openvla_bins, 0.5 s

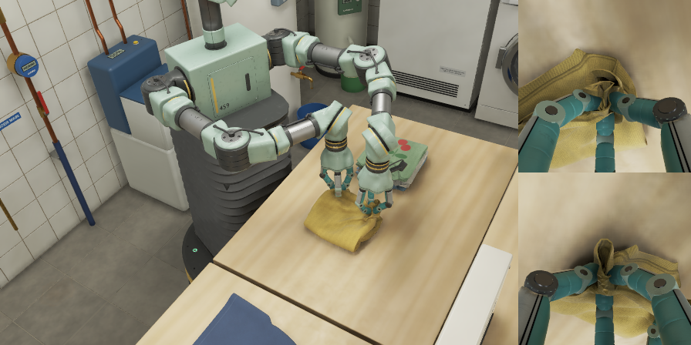R 228 49 1493, 12 81 58, 81 25 -52, 8, tips 0 -12 146, 7 6 146, -13 8 144. L 312 100 1432, 5 77 64, 84 31 -44, 5, tips 0 11 144, 8 -5 147, -10 -5 144. Base. Camera 1900, -9 -75 -65

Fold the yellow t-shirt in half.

131 137 138 127 128 128 0 128 128 128 128 128 128 128 128 128 132 134 137 125 128 129 0 128 128 128 128 128 128 128 128 128 128 128 128
